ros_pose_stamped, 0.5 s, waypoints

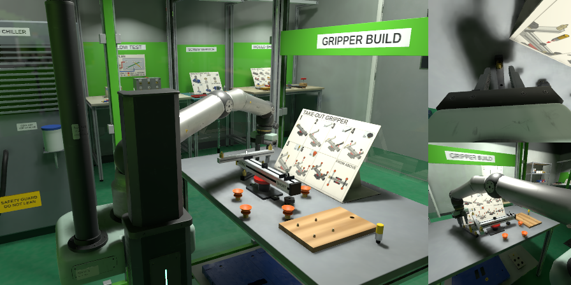R 369 -629 53, -3 7 -100, -90 -44 0, 40. Base. Camera -831 186 518, 87 -42 -26, -44 -90 -1
pose: {position: {x: 0.3688, y: -0.6292, z: 0.0534}, orientation: {x: -0.847, y: 0.531, z: 0.031, w: 0.020}}
gripper: {position: 0.0403}
base: {forward: 0.0000, left: 0.0000, turn_left: 0.000}

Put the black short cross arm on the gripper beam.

pose: {position: {x: 0.3683, y: -0.6267, z: 0.0165}, orientation: {x: -0.845, y: 0.534, z: 0.030, w: 0.016}}
base: {forward: -0.0002, left: 0.0000, turn_left: 0.000}
